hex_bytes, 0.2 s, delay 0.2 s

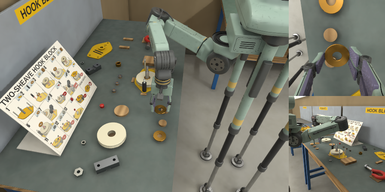R 69 696 671, 0 100 -1, -98 0 18, 52. Base. Camera 1603, 0 68 73, 100 0 0

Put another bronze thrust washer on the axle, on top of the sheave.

5FA8D6733800800800AE8800800800
